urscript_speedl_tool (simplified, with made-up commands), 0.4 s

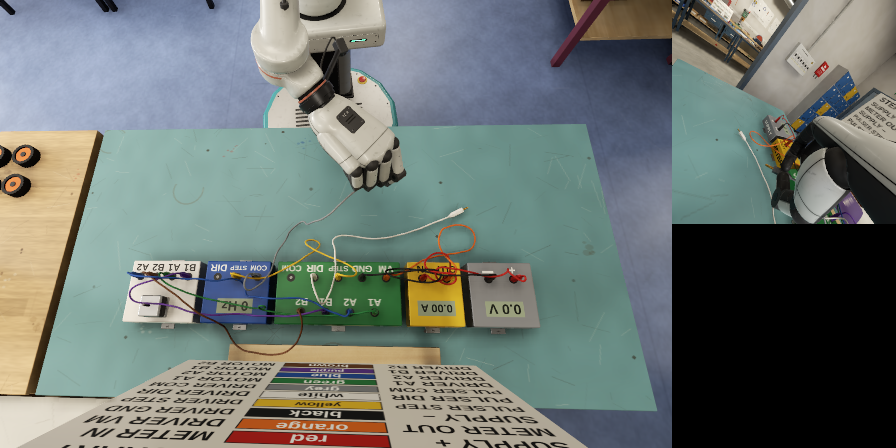R 49 637 307, 15 96 -24, 76 -27 -59, 0, tips 25 54 155, 26 78 156, 9 64 89, -14 61 80, -31 59 73. Base. Camera 774, -4 95 32, 100 5 0

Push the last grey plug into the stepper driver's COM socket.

speedl(in_tool([-0.069, -0.044, -0.052, -0.17, -0.33, -0.43]), a=5)
rq_move(255)
set_thumb([0.000, 0.000, 0.000])
set_index([0.000, 0.000, 0.000])
set_middle([0.000, 0.000, 0.000])
set_ring([0.000, 0.000, 0.000])
set_little([0.000, 0.000, 0.000])
set_base([0.000, 0.000, 0.000])
